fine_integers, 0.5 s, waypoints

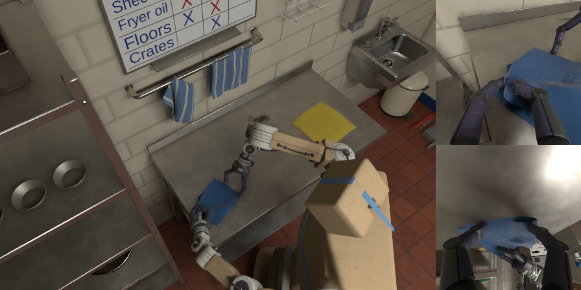R 422 -257 901, 26 51 -82, -80 59 11, 70, tips 0 -45 146, 0 41 146. L 549 -131 902, 29 -85 -44, -95 -33 0, 0, tips 0 6 146, 0 -9 149. Camera 298 440 2299, 14 -55 -83, -98 -20 -3
42175,-25678,90056,-11365,23555,4956,6990,0,-4517,14614,0,4133,14622,54909,-13060,90203,18272,-13021,11414,0,0,566,14642,0,-907,14874

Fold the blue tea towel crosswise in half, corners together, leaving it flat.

42043,-25564,89892,-11333,23637,5134,6798,0,-4248,14630,0,4113,14566,54762,-13024,90438,18259,-13024,11415,0,0,-234,13942,0,993,13574
